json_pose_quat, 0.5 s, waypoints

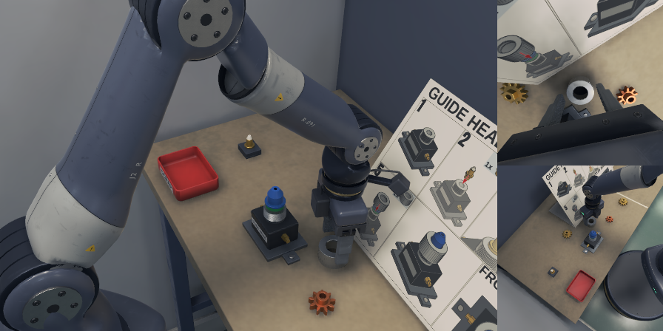R 356 -331 42, 0 1 -100, -91 -41 -1, 63. Camera -298 -351 736, 75 19 -64, 24 -97 -1
{"arm": {"position": [0.356, -0.331, 0.042], "rotation": [0.005, -0.838, 0.545, 0.001], "gripper": 0.063}}

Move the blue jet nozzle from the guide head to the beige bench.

{"arm": {"position": [0.361, -0.312, 0.134], "rotation": [-0.025, -0.843, 0.537, -0.040], "gripper": 0.049}}
